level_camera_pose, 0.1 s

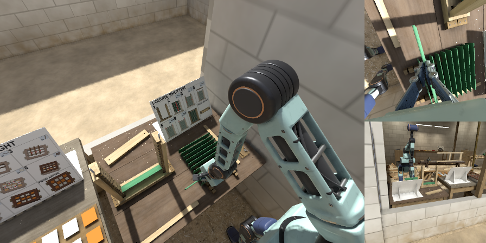R 118 825 274, -14 97 19, -53 -23 81, 4. Base. Camera 948, 1 79 61, 100 -1 0
R529706319486597519447477581004 B500500500

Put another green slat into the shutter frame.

R517706315478594528449465578000
